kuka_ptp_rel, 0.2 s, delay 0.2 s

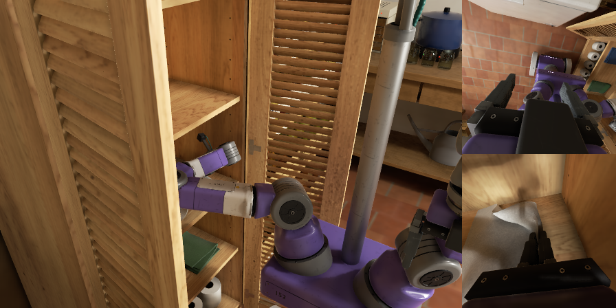R joints 52 69 -97 131 -35 -90 -99, -111 -649 821, 0 -82 -57, -100 0 1, 9. L joints -54 -7 -25 87 -22 109 24, 290 200 1164, 0 0 -100, 0 -100 0, 94. Torso joints 83. Camera 800 161 1610, -71 -48 -51, -56 83 0

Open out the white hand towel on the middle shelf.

R: PTP_REL {A1 0.22, A2 -0.01, A3 0.09, A4 -0.10, A5 0.00, A6 -0.09, A7 -0.06}
R: GRIP(4.6)
L: PTP_REL {A1 -0.02, A2 -0.01, A3 0.04, A4 0.02, A5 -0.01, A6 0.02, A7 0.06}
